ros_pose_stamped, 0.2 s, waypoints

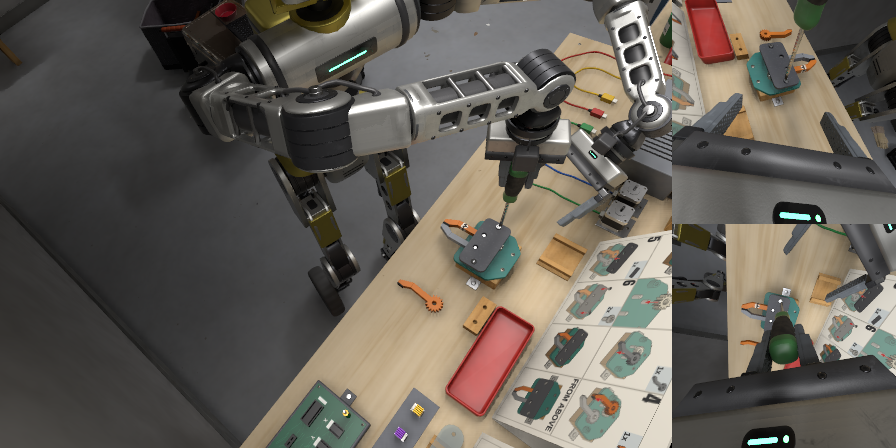R 396 138 234, 5 1 -100, 69 73 4, 29. L 410 227 118, -13 -75 -65, -99 17 0, 110. Base. Camera 661 -258 881, -49 14 -86, 50 85 -15
right_pose: {position: {x: 0.3962, y: 0.1376, z: 0.2341}, orientation: {x: 0.370, y: 0.929, z: 0.014, w: 0.020}}
right_gripper: {position: 0.0294}
left_pose: {position: {x: 0.4100, y: 0.2268, z: 0.1178}, orientation: {x: 0.584, y: -0.694, z: 0.270, w: 0.322}}
left_gripper: {position: 0.1096}
base: {forward: 0.0000, left: 0.0000, turn_left: 0.000}

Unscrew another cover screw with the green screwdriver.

right_pose: {position: {x: 0.3961, y: 0.1377, z: 0.2342}, orientation: {x: 0.514, y: 0.857, z: 0.010, w: 0.022}}
right_gripper: {position: 0.0000}
left_pose: {position: {x: 0.4100, y: 0.2267, z: 0.1175}, orientation: {x: 0.584, y: -0.694, z: 0.270, w: 0.322}}
base: {forward: -0.0002, left: 0.0000, turn_left: 0.000}
